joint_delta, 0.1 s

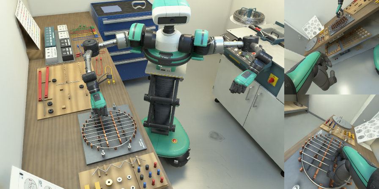R joints 82 65 -76 91 98 -54 -5, 566 -256 70, -9 18 -98, 87 50 1, 4, tips 18 33 107, 18 61 109, 6 43 74, -10 40 66, -21 39 59. L joints 89 106 -67 110 122 -75 -42, 371 421 195, 1 0 -100, -68 73 -1, 5, tips 18 -32 106, 18 -61 108, 6 -44 74, -10 -41 66, -22 -39 59. Torso joints 249. Base. Camera 1446 130 965, -76 -16 -63, -22 98 1

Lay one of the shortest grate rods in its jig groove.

R500574521546524475466499t500500500i500500499m500500500r500500499l501500500 L500500500501499500501501t500501500i500501500m500500500r500500500l500500499 B500500500
